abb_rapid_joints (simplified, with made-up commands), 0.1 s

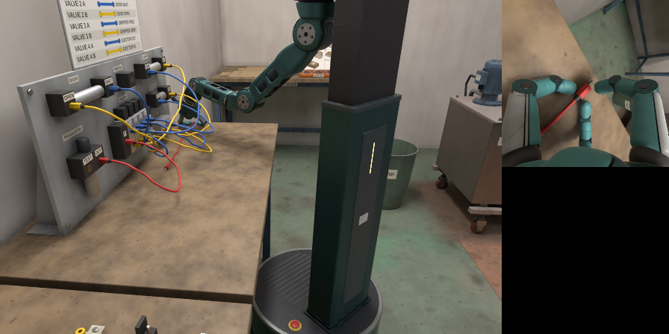R joints -16 40 63 3 -65 107, 702 93 812, 47 -46 -75, -34 -88 33, 31, tips 0 -24 136, 21 12 136, -21 12 136. Torso joints 586. Base. Camera -689 864 1290, 71 -56 -42, -63 -78 -2
MoveAbsJ [-15.8,40.1,62.9,2.8,-65.0,107.4], v10, fine, tool0;
g_MoveTo 31.2;
Set_thumb [0.0,-24.0,136.0];
Set_index [20.6,11.9,136.4];
Set_middle [-20.8,12.0,136.2];
Set_torso [586.0];
Set_base [0.0,0.0,0.0];

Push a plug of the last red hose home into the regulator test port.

MoveAbsJ [-15.8,40.0,62.1,2.6,-64.2,107.4], v40, fine, tool0;
g_MoveTo 17.2;
Set_thumb [0.0,-16.8,136.1];
Set_index [14.6,8.4,136.4];
Set_middle [-14.8,8.0,136.2];
Set_base [-0.3,0.0,0.0];
